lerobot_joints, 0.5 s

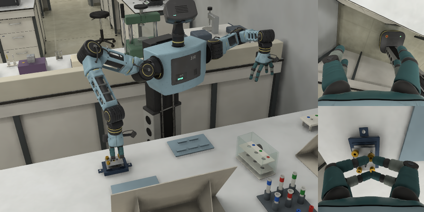R joints 27 127 -63 123 -78 51 -156, 247 -516 69, -2 -6 -100, 93 -38 0, 5, tips 19 -11 110, 19 10 108, -19 6 108, -19 -6 107. L joints 97 110 -77 134 -78 106 -64, 279 402 211, 0 0 -100, 0 -100 0, 112, tips 19 66 131, 19 -66 131, -19 -66 131, -19 66 131. Torso joints 757. Base. Camera 1361 -1053 988, -72 50 -48, 59 81 -4
{"right_j1.pos": 27.3, "right_j2.pos": 127.3, "right_j3.pos": -63.2, "right_j4.pos": 123.1, "right_j5.pos": -77.8, "right_j6.pos": 50.6, "right_j7.pos": -156.2, "right_grip.pos": 4, "right_thumb_x.pos": 18.6, "right_thumb_y.pos": -10.7, "right_thumb_z.pos": 109.6, "right_index_x.pos": 18.6, "right_index_y.pos": 10.0, "right_index_z.pos": 108.5, "right_middle_x.pos": -18.6, "right_middle_y.pos": 5.6, "right_middle_z.pos": 107.5, "right_ring_x.pos": -18.6, "right_ring_y.pos": -5.7, "right_ring_z.pos": 107.2, "left_j1.pos": 97.0, "left_j2.pos": 109.6, "left_j3.pos": -77.0, "left_j4.pos": 133.9, "left_j5.pos": -77.8, "left_j6.pos": 105.8, "left_j7.pos": -64.3, "left_grip.pos": 100, "left_thumb_x.pos": 18.6, "left_thumb_y.pos": 66.1, "left_thumb_z.pos": 131.0, "left_index_x.pos": 18.6, "left_index_y.pos": -66.1, "left_index_z.pos": 131.0, "left_middle_x.pos": -18.6, "left_middle_y.pos": -66.1, "left_middle_z.pos": 131.0, "left_ring_x.pos": -18.6, "left_ring_y.pos": 66.1, "left_ring_z.pos": 131.0, "t1.pos": 756.9, "forward.pos": 0.0, "left.pos": 0.0, "turn_left.pos": 0.0}

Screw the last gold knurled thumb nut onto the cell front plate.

{"right_j1.pos": 25.6, "right_j2.pos": 125.2, "right_j3.pos": -62.9, "right_j4.pos": 122.3, "right_j5.pos": -79.9, "right_j6.pos": 50.2, "right_j7.pos": -154.2, "right_grip.pos": 0, "right_thumb_x.pos": 18.6, "right_thumb_y.pos": -4.8, "right_thumb_z.pos": 105.1, "right_index_x.pos": 18.6, "right_index_y.pos": 1.8, "right_index_z.pos": 103.1, "right_middle_x.pos": -18.6, "right_middle_y.pos": 0.6, "right_middle_z.pos": 104.1, "right_ring_x.pos": -18.6, "right_ring_y.pos": -0.7, "right_ring_z.pos": 103.8, "left_j1.pos": 97.0, "left_j2.pos": 109.6, "left_j3.pos": -77.0, "left_j4.pos": 133.9, "left_j5.pos": -77.8, "left_j6.pos": 105.8, "left_j7.pos": -64.3, "left_grip.pos": 100, "left_thumb_x.pos": 18.6, "left_thumb_y.pos": 66.1, "left_thumb_z.pos": 131.0, "left_index_x.pos": 18.6, "left_index_y.pos": -66.1, "left_index_z.pos": 131.0, "left_middle_x.pos": -18.6, "left_middle_y.pos": -66.1, "left_middle_z.pos": 131.0, "left_ring_x.pos": -18.6, "left_ring_y.pos": 66.2, "left_ring_z.pos": 131.0, "t1.pos": 756.9, "forward.pos": -0.1, "left.pos": 0.0, "turn_left.pos": 0.0}
